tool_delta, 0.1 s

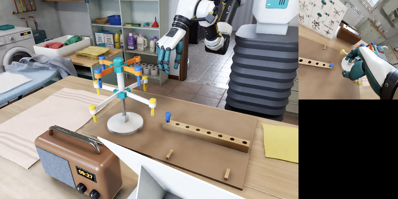R 69 299 764, -2 100 0, -72 -2 -69, 37, tips 15 21 125, 24 73 126, 7 73 125, -10 40 66, -21 39 60. Base. Camera 553, -2 49 87, 100 4 0

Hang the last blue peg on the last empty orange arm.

R498502501500500500499t500500500i500500500m500500500r500500500l501500499 B500500500
